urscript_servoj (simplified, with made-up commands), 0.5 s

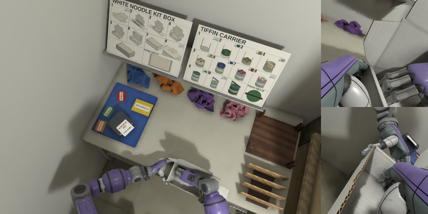R joints 73 20 -55 81 73 -67 -53, 513 26 811, 10 4 -99, -4 100 4, 96, tips 16 -22 118, 21 108 122, 4 109 122, -12 113 117. L joints 49 54 -52 102 69 -10 52, 506 109 832, 9 -86 -50, -99 -10 0, 96, tips 11 23 117, 21 -113 119, 5 -109 125, -13 -112 117. Torso joints 421. Base. Camera 276 47 2332, 33 20 -92, 50 -86 -1
right: servoj([1.2715, 0.3467, -0.9526, 1.4196, 1.2734, -1.1667, -0.9239])
right: rq_move(0)
right: set_thumb([0.016, -0.022, 0.118])
right: set_index([0.021, 0.108, 0.122])
right: set_middle([0.004, 0.109, 0.122])
right: set_ring([-0.012, 0.113, 0.117])
left: servoj([0.8478, 0.9452, -0.9040, 1.7817, 1.2039, -0.1747, 0.9045])
left: rq_move(0)
left: set_thumb([0.011, 0.023, 0.117])
left: set_index([0.021, -0.113, 0.119])
left: set_middle([0.005, -0.109, 0.125])
left: set_ring([-0.013, -0.112, 0.117])
set_torso([0.421])
set_base([0.000, 0.000, 0.0000])

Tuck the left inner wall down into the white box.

right: servoj([1.2804, 0.3035, -0.9742, 1.3956, 1.2473, -1.1617, -0.9020])
right: rq_move(1)
right: set_thumb([0.018, -0.021, 0.118])
right: set_index([0.021, 0.119, 0.117])
right: set_middle([0.005, 0.122, 0.118])
right: set_ring([-0.012, 0.116, 0.116])
left: servoj([0.8500, 0.9308, -0.9047, 1.7785, 1.1963, -0.1840, 0.9061])
left: set_thumb([0.015, -0.002, 0.124])
left: set_index([0.021, -0.099, 0.124])
left: set_middle([0.004, -0.097, 0.126])
set_base([0.000, 0.000, -0.0001])
